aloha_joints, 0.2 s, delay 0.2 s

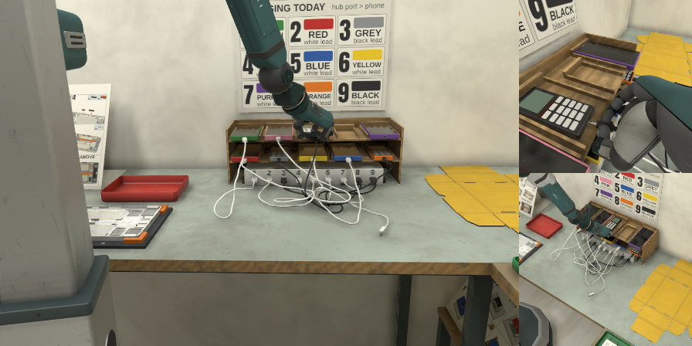R joints 58 70 84 -18 56, 455 -554 940, 59 0 -81, -17 -98 -13, 0, tips 17 36 106, 19 55 108, 6 45 62. Torso joints 854. Base. Camera -591 -261 1178, 95 -14 -29, -15 -99 -3
[1.005, 1.229, 1.459, -0.315, 0.985, 0.00, 0.017, 0.036, 0.106, 0.019, 0.055, 0.108, 0.006, 0.045, 0.062, 0.854, 0.000, 0.000, 0.000]

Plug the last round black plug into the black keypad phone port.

[1.003, 1.226, 1.426, -0.229, 0.998, 0.00, 0.018, 0.045, 0.101, 0.021, 0.045, 0.102, 0.007, 0.045, 0.062, 0.854, 0.000, 0.000, 0.000]
